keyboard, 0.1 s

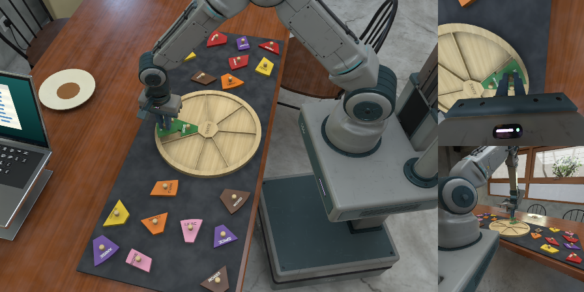R -169 859 671, 0 100 -1, -96 0 27, 11. Base. Camera 1661, -1 82 57, 100 1 0

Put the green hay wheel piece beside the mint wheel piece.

> d3 f6 j3 x11
